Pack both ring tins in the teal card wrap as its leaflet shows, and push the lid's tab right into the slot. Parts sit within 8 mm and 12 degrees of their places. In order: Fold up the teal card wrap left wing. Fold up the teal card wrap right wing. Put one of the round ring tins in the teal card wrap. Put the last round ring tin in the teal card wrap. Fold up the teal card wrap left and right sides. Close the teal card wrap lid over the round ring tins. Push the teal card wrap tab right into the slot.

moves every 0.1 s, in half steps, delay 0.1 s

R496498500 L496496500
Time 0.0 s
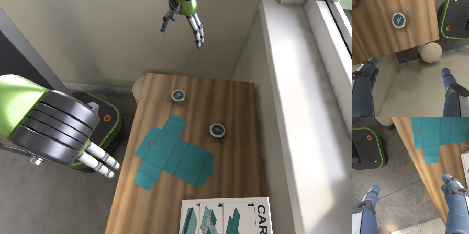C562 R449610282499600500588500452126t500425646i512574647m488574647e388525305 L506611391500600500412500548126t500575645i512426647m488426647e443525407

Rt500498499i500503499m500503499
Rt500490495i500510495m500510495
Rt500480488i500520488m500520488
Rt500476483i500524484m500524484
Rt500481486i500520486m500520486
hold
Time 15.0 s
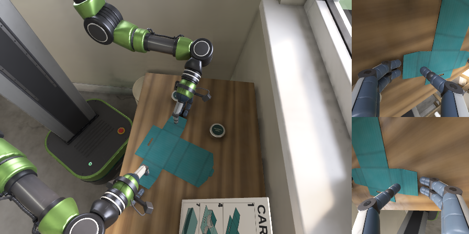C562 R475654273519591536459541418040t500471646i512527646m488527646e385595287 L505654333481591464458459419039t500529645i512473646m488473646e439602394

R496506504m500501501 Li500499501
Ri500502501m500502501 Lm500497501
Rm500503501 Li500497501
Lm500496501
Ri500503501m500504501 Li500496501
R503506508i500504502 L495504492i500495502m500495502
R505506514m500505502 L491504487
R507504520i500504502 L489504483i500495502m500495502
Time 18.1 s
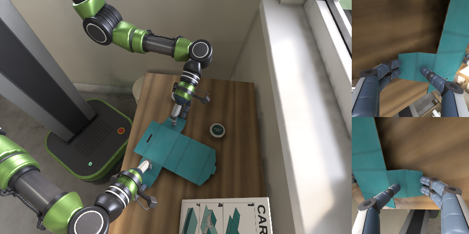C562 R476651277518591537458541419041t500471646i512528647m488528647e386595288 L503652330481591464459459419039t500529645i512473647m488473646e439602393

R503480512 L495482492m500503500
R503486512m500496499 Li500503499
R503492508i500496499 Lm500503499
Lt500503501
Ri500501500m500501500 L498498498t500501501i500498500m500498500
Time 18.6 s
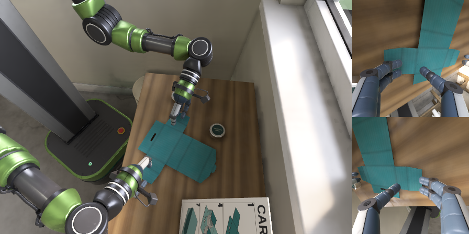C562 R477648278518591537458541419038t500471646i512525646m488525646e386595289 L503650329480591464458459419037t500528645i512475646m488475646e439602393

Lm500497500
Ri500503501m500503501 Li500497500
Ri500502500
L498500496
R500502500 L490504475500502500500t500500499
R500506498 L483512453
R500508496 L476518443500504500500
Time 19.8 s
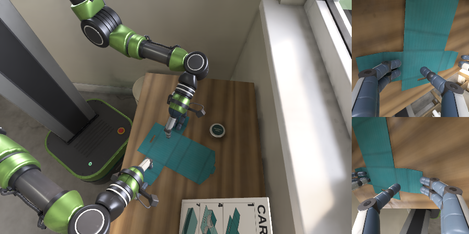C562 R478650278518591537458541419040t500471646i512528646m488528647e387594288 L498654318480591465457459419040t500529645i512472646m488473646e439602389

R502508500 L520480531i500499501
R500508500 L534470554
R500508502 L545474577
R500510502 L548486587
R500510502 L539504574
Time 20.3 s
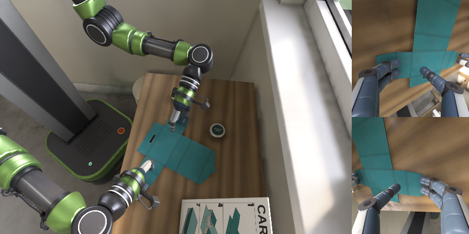C562 R478652277519591537458541419040t500471646i512528646m488528647e387594288 L503650325480591464457459419040t500529645i512472647m488473646e441601391

R498508500 L528516552
R498506500 L512524527
R496504500500502500500 L505522512
R498504500m500501500 L500516502
Rm500502500
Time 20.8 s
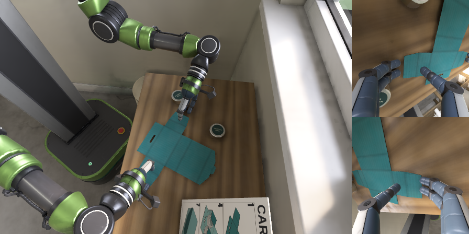C562 R478654277519591537458541419039t500471646i512527646m488527647e388594287 L509653336480591464457459420040t500529645i512472647m488473646e445600393

Ri500501501
Rm500503500
Ri500502501 Li500499500
Rm500503501
Rm500503501
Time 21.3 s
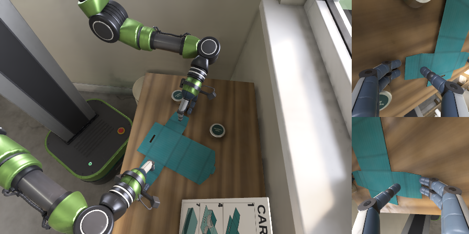C562 R479654277519591536457541419039t500471646i512527646m488527646e388594287 L509654336480591465457459419040t500529645i512473646m488473646e445600393

R503492514502500500500t500509500i500493501m500493501
R512474535506500498500t500512500i500489501m500489501
R524466561510500495500t500512500i500488500m500488500
R533470578512500493500t500505499i500496499m500496499 Li500498500
R536486590512500493500t500514494i500488496m500489496 Li500498501m500499501
R536500592512500493500t500504499i500496499m500497499
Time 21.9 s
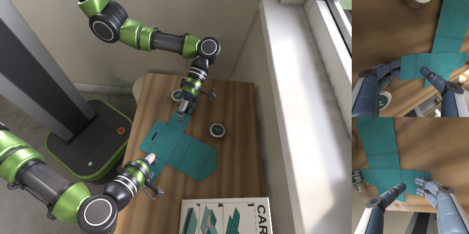C562 R482650285520589540458545421017t500483646i512516647m488517647e388595290 L509654336480591465457459419040t500529645i512473646m488473646e445600393

R532514582510500493500t500511496i500491497m500491497 L496498500
R524526564510500493500t500495503i500503502m500502502 L492498501
R515530543t500501500i500498500m500498500 L490498497i500497500
R506526524t500493503i500505502m500504502 L489500493m500499500
R501516510i500503501 L491500491
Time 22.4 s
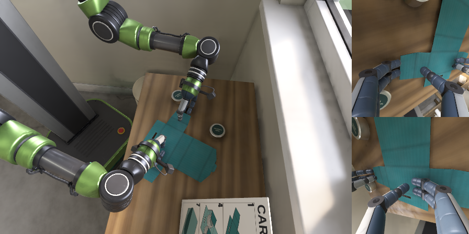C562 R489653301524586546460552425006t500489644i512511646m488512645e390594295 L509654336480591465457459419040t500529645i512472647m488472647e444600393

R498508502
Rm500502501
Ri500503501 Li500500501
Rm500503501
hold
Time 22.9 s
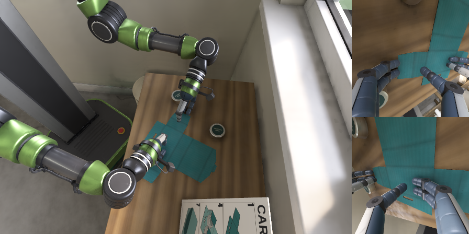C562 R489655302524585546460552425011t500485645i512512646m488512646e391594295 L508654335480591465457460419042t500529645i512471647m488471647e444600393

Ri500504501m500504502 Li500501500
R498506500 L496500498
Ri500505502 L496500496
R498508500m500505502 L496498496m500501499
L498494496
Ri500506502 L498492494i500502500m500502499
Rm500506503 L498488494m500503500
Ri500507503m500507503 L497486492i500503500
L495484492i500504500m500504500
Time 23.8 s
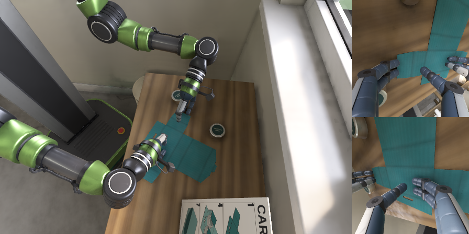C562 R489655302524585546460552425010t500485645i512512646m488512646e391594295 L508653334480591465457460419043t500529645i512469647m488470646e444600393

Ri500508503 L495484490i500505499m500505499
Rm500508503 L495484488i500506499m500506499
Ri500508503 L493482486m500507499
Ri500508503m500508503 L493482484i500507498
Ri500508503m500508503 L493486486i500508498m500508499
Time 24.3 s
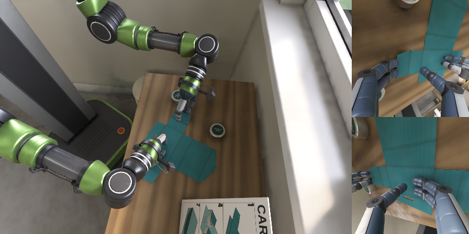C562 R489655302524585546460552425011t500485645i512513646m488513646e391594295 L507650333480592465457460419044t500529645i512469647m488469647e443600393

Ri500509503
Rm500509503 Li500508498m500508499
Li500507499
Lm500506500
L496504494i500505500
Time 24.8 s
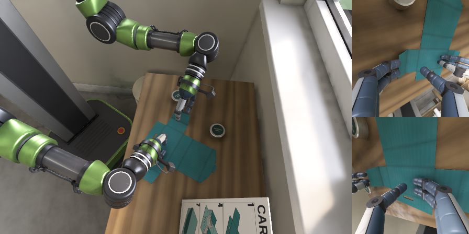C562 R489655302524585546460552425012t500485645i512513647m488513647e391594295 L507647332480592465457460419039t500529645i512473646m488473646e443601392

Ri500509502 Li500504500
Li500503500m500503500
Li500502500m500502500
Ri500509503m500510503 Lm500502501
L493502490i500501500m500501501
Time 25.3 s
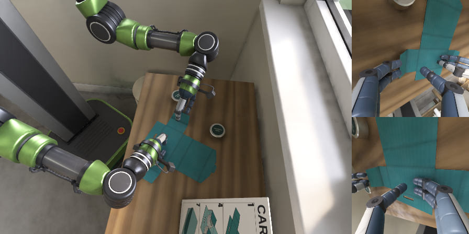C562 R489655302524585546460552425012t500485645i512514646m488513647e391594295 L507647332480592465457460419038t500529645i512475646m488475646e443601392

Ri500509503 L491496485i500501501
L486492477i500501501m500501501
L482492469m500501501
L479494463i500501500
L479502461m500499501
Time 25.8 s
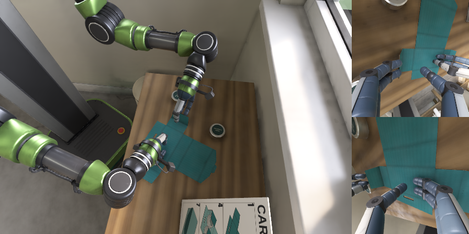C562 R489654302524585546460552425012t500485645i512514647m488514647e391594295 L505645329480592465457460419037t500529645i512475646m488475646e442601392

L479508461i500497501m500497501
L479512463i500495501m500495501
Ri500510503 L484514471i500494501m500494501
Li500493501m500493501
Rm500511503 Lm500493501
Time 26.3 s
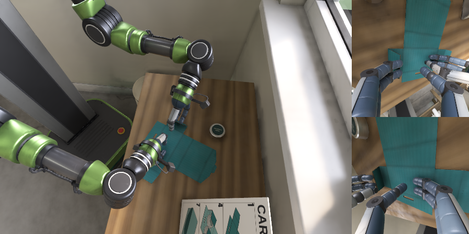C562 R489655302524585546460553425012t500485645i512514646m488513647e391594295 L501646322480591465457460419037t500529645i512476646m488476646e440601390

Li500493501m500492501
L500502500m500492501
Li500493501m500492501
Rt500497500i500514502m500515502 Lt500497500i500499501m500499501
R496500496t500488500i500524501m500525501 L498498500496500500500t500489501i500510501m500510501
R495488492t500487500i500529501m500530500 L496492496494500502500m500511501
R486476471498500502500i500529501m500530500 L487494483490500505500t500492500i500507500m500507500
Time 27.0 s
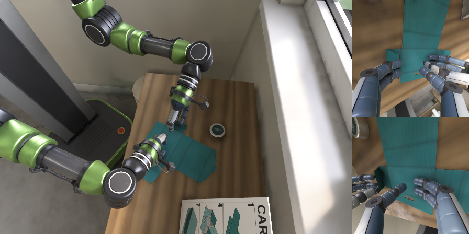C562 R490654302525585547460553425018t500481645i512516646m488516646e391594295 L501646321480591464457459420033t500526645i512476647m488476647e440601390

R470470448494500504500i500523500m500524500 L480502469488500507500t500492497i500507498m500507498
R455472421490500505500 L471518464486500507500t500482492i500514494m500514494
R445478405488500507500i500507500m500506500 L472530466484500507500t500498500i500502500m500502500
R445492405486500507500i500490501m500489501 L476536474488500505500t500498500i500502500m500502500
R450508415487500509500i500484500m500484500 L485536483t500507504i500495503m500495503
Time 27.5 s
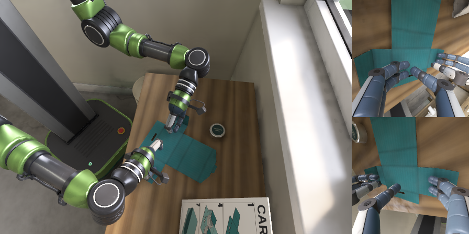C562 R484649291523588542459548423057t500471645i512545646m488546646e387596292 L497648315476587457459450424000t500508641i512491644m488491644e439602390

R464520436488500507500i500485500m500484500 L491530491
R477526457 L496524496
R489524481i500496500 L496518498
R496518494 L496516500
R498510502
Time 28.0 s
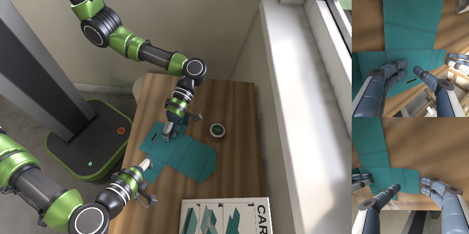C562 R477653278519591537457541420041t500471645i512529647m488529646e385595289 L495654313475585454459448425011t500515645i512486646m488487647e439602389

L498506502m500499500
hold
Lm500497501
Li500497501
Lm500496501
R500502504
R505502510i500501500m500500501 Li500496502m500495502
R507502512 L498504500
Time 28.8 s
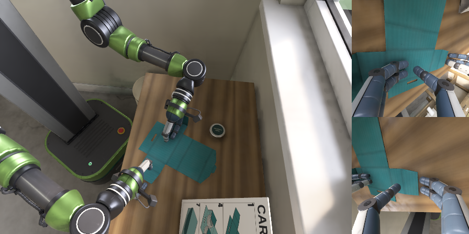C562 R477654278519591536457541420039t500471645i512527646m488528646e386595289 L495655313475585454459448425010t500515645i512488646m488488646e439601389

R505502514 Li500495502m500494502
R503502510 Li500495502
R501502508i500501500m500502500 Lm500494502
hold
Li500494502m500493502
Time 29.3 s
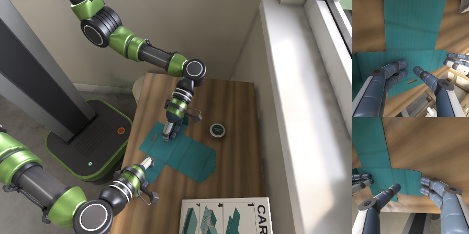C562 R478654280519591536457541419039t500471645i512528646m488527647e386595289 L495655313475585454459448425010t500515645i512488646m488488646e439601389

Ri500501501
Rm500502501 Lm500492502
Li500493502
R500502504 Li500493503m500492503
R502500506
R503500508 Lm500492503
R500498506
R500494506
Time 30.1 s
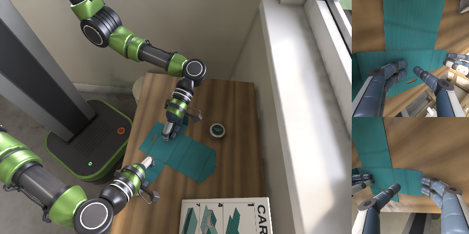C562 R478653280519591536457541419041t500471645i512529647m488529647e386595289 L495655313475585454459448425011t500515645i512487647m488487646e439601389

R500492506 Lm500492502
R500488506m500499500 Li500493502
R500486506i500498499
R500482506i500497499m500497499 Lm500491502
R503482508i500496499 Li500492503m500491503
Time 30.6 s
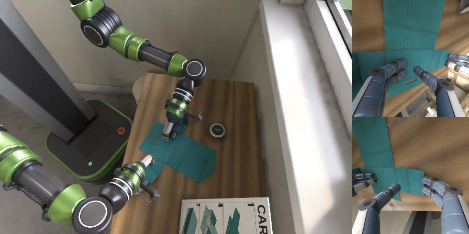C562 R478651281519591536457541420043t500471645i512531647m488531647e386595290 L495655313475585454459448425011t500515645i512487646m488487646e439601389

R505480512i500495499m500496499
R505480514m500495499
R505486512i500494499
Rm500494499
Ri500494499m500494499 Li500493502
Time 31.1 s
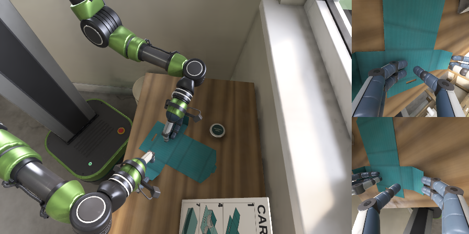C562 R479648282519591536457540419042t500471645i512530647m488530647e386596291 L495655313475585454459448425012t500515645i512486647m488486647e439601389

Ri500493499
Rm500494499
hold
Ri500494499
hold
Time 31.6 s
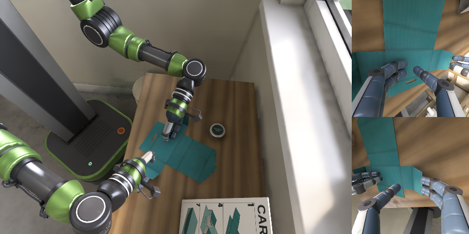C562 R479647282519592536457540419040t500471645i512528646m488528646e386596291 L495655313475585454459448425012t500515645i512486647m488486647e439601389

hold
Ri500495500 Lm500493502
R503500508
R505492514 Li500494502
R509486521
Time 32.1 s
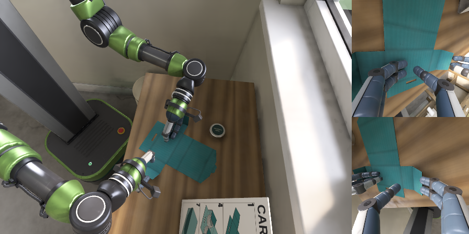C562 R479647282519592536457540419039t500471645i512528646m488527646e386596291 L495655313475585454459448425012t500515645i512486647m488486647e439601389

R514484529
R518488535502500500500
R521496539i500498500m500499500
R521504539i500500501m500501501
R519512537i500502501m500503501
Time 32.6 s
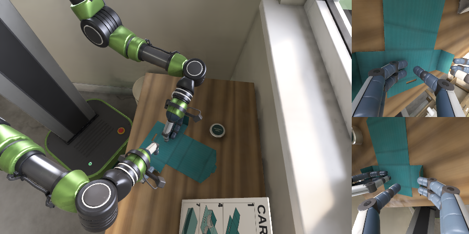C562 R482644288519591536457541420034t500471645i512522646m488523645e387596293 L495655313475585454459448425012t500515645i512486647m488486647e439601389

R514516533i500504501m500505501
Ri500505501m500506501
Ri500506502m500507502
Ri500507501 Li500493502
Ri500508502m500501500
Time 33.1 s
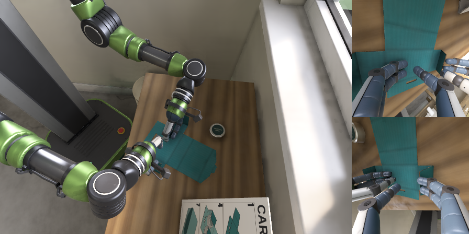C562 R485646293519591536457541420037t500471645i512523646m488528647e388595294 L495655313475585454459448425012t500515645i512486647m488486646e439601389

R498502500i500509502
Ri500510502 Lt500502500i500491501m500491502
R498498498i500511502 L498494500t500510500i500482501m500481502
R496492498i500512502 L498476502t500514500i500475500m500474501
R491488493i500513502 L505456514506502498500i500475500m500473501
R487486485 L510440529512502495500i500481499m500479499
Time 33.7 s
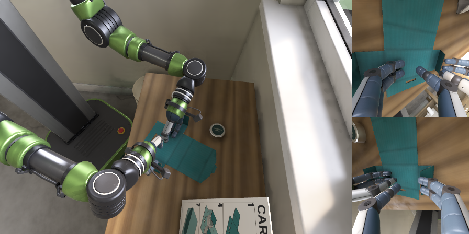C562 R485646293519591537457541420038t500471645i512525646m488528647e388596294 L495654313475585454459448425029t500523645i512476647m488477647e439601389

R485486479i500506501 L519438545515500491500i500499500m500495499
R484486475i500496499 L528452560517500491500i500509500m500509499
R484490473i500494499 L535470568514500493500i500511500m500512500
R482496469i500494499 L537486570510500495500i500508500m500510500
R480506465491500493500 L530500564501500488500
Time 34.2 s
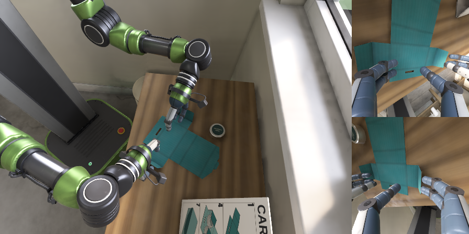C562 R482643289519591536457541420042t500471645i512531647m488528647e386596293 L500644322479590463457457421045t500529645i512468646m488467647e439602391

R476516466481502481500 L520514555496500474500
R476530476472502474500 L507530540493498462500
R479540487468502470500 L500540524493498454500
R488544499466502472500 L497546510495498456500
R496544504468504474500 L500544500497496460500
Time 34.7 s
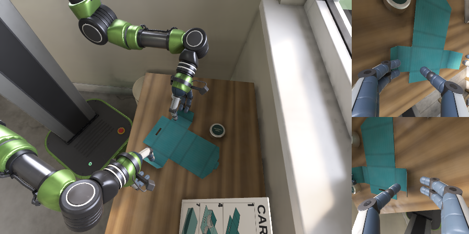C562 R479647283530592524460535415040t500471645i512528647m488528647e378600296 L505647333496592461450464421041t500529645i512472646m488471647e433604396

R500532504475504482500 L500534496500496470500
hold
hold
hold
hold
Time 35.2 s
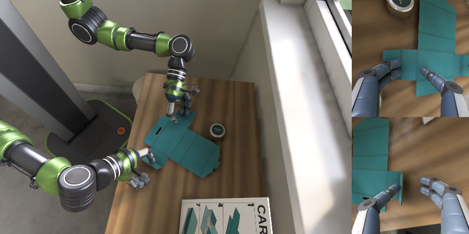C562 R478653283542590509463526411040t500471645i512528647m488528646e371603301 L505653333515591460446474420040t500529645i512472646m488473646e425606398

hold
hold
hold
R503498510500502500500m500501501 L498484500m500498501
R505496518500504500500 L500468498498502504500
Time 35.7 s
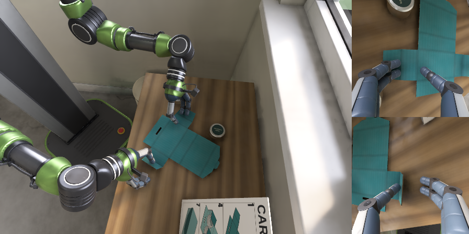C562 R478653283542590509462526411040t500471645i512528647m488527646e371603301 L505653333515591461446474420040t500529645i512472646m488473646e424606398

R510496527500506500500m500501501 L510452497502508524500
R510498529500508500500m500501500 L520446499505514544500m500501500
R508502528 L527450508507514544500
R505504520500506500500m500500499 L523460514504510530500
R501502514 L513474515
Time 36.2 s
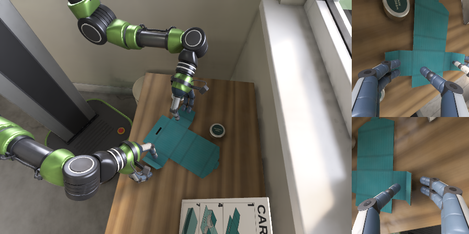C562 R480653288542591507459526413040t500471645i512528647m488529647e370604303 L508645333497592462447466423041t500529645i512472646m488472647e436603394

hold
R496500504502500498500m500500501
R498500500
hold
hold
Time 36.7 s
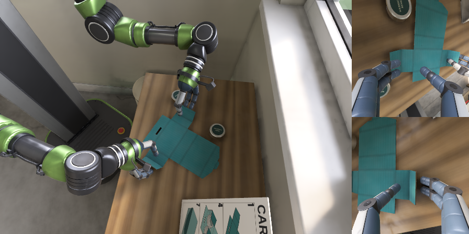C562 R481653289542590507458526413040t500471645i512528647m488528646e370604303 L509642335490592463447463423040t500529645i512472646m488472647e441602394

hold
R500502498t500504500i500496500m500496500 L511510517500500498500
R500502496t500505500i500495500m500495500 L520522531502500496500
Rt500505500i500495500 L523538537503498492500
Rt500505500i500495500m500496500 L516548529503498490500
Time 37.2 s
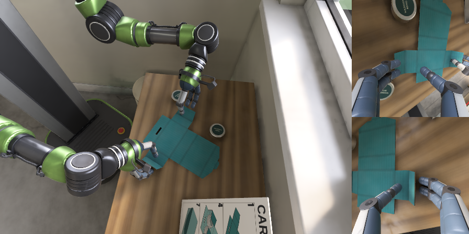C562 R481654289542590507458526413033t500475645i512525647m488524646e370604303 L511644337492592463447464423040t500529645i512472646m488472647e442601394

Rt500505500i500495500m500496500 L505550516503498486500
Rt500505500i500495500m500496501 L494542504503498486500
Rt500505500i500495500m500496500 L485526493499498482500
R498498498t500505500i500495500m500496500 L483510483495498478500
Rt500505500i500495500m500495500 L483504481490500477500
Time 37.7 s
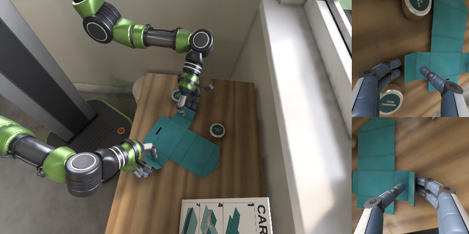C562 R481654289542590507458526413019t500482645i512518647m488518647e370604303 L512653339502593464445471422040t500529645i512472646m488472647e438603396

Rt500505500i500495500m500495500 L487500483490500477500
Rt500505500i500495500m500495500
Rt500505500i500495500m500495500 L496500496
Rt500505500i500494500m500495500
Rt500505500i500494500m500495500
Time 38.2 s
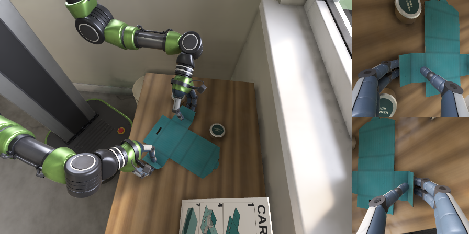C562 R481654289542590507458526413005t500490645i512511647m488511647e370604303 L511653337512591459441474423040t500529645i512472646m488472647e431605397

Rt500501500i500499500m500495500
Rt500499500i500500499m500495500
Rt500512494i500490495m500492496 Lt500484501i500511502m500513501
Rt500524487i500481491m500485492 Lt500482500i500513500m500515499
Rt500531479i500475486m500479487 Lt500481499i500515499m500515498
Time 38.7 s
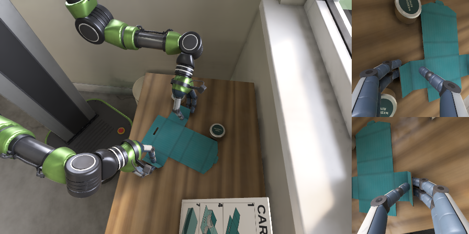C562 R481654289542590507458526413000t500492645i512508646m488506646e370604303 L511654337512591459441474423029t500522646i512476648m488477648e431605397

Rt500529481i500476487 Lt500488498i500517497m500515497
hold
Rt500527482i500475487m500478487 Li500508498
Lm500505499
Lt500498499m500507497
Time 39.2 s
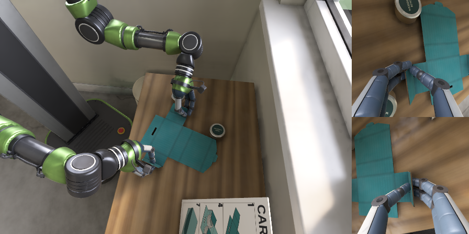C562 R481654289542590507458526413000t500494644i512507646m488506646e370604303 L511654337512591459441474423000t500507645i512495645m488493645e431605397

Lt500497499m500509496
Lt500495498m500510495
Lt500494497m500511494
Lm500511493
Lt500493496m500512493
hold
Lt500499500m500501500
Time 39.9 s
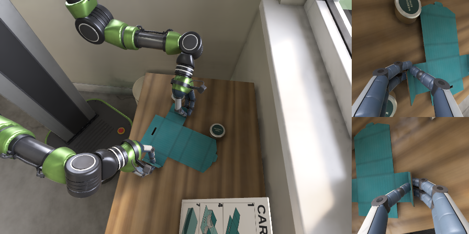C562 R481654289542590507458526413000t500494644i512507646m488506646e370604303 L511654337512591459441474423000t500507644i512495645m488495644e431605397

Lt500500501m500501500
Lt500501500i500499500m500499500
Lt500502499i500497500m500499499
Lt500503499i500496500m500497499
Lt500504500i500495500m500496500
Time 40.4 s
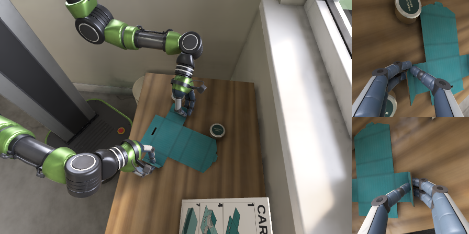C562 R481654289542590507458526413000t500494644i512507646m488506646e370604303 L511654337512591459441474423000t500509644i512494644m488493644e431605397

Lt500513501i500487501m500486501
Lt500516501i500484502m500483502
Lt500513501i500486502
hold
hold
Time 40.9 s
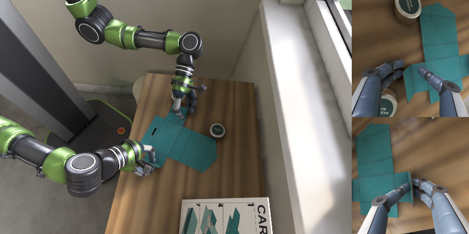C562 R481654289542590507458526413000t500494644i512507646m488506646e370604303 L511654337512591459441474423032t500525645i512477646m488476646e431605397

Rt500526483i500475486 Lt500502500i500498500
R498498498 L496498498500498498500t500501500
R491498487500502500500 L485498491500492498500
R486498471 L471496482500484500500
R479500461500504500500 L460496475500478500500
R479500459500504500500 L456494469500476500500
